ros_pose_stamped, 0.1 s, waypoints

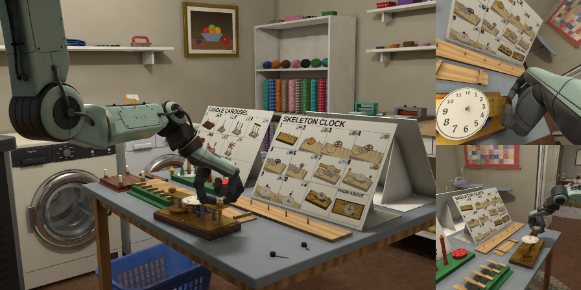R 503 -100 76, 1 0 -100, 56 -83 0, 6, tips 22 38 128, 24 72 130, 8 53 76, -13 51 68. Base. Camera -456 -642 415, 86 49 -16, 49 -87 -3
pose: {position: {x: 0.5035, y: -0.1002, z: 0.0760}, orientation: {x: 0.956, y: 0.295, z: 0.003, w: 0.001}}
gripper: {position: 0.0061}
thumb: {thumb_x: 0.0217, thumb_y: 0.0377, thumb_z: 0.1275}
index: {index_x: 0.0239, index_y: 0.0725, index_z: 0.1305}
middle: {middle_x: 0.0082, middle_y: 0.0534, middle_z: 0.0758}
ring: {ring_x: -0.0133, ring_y: 0.0509, ring_z: 0.0679}
base: {forward: 0.0000, left: 0.0000, turn_left: 0.000}

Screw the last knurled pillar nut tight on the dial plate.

pose: {position: {x: 0.5034, y: -0.0978, z: 0.0725}, orientation: {x: 1.000, y: 0.009, z: -0.002, w: 0.002}}
gripper: {position: 0.0000}
thumb: {thumb_x: 0.0233, thumb_y: 0.0435, thumb_z: 0.1254}
index: {index_x: 0.0250, index_y: 0.0653, index_z: 0.1274}
middle: {middle_x: 0.0082, middle_y: 0.0534, middle_z: 0.0757}
ring: {ring_x: -0.0132, ring_y: 0.0501, ring_z: 0.0691}
base: {forward: 0.0010, left: 0.0000, turn_left: 0.001}
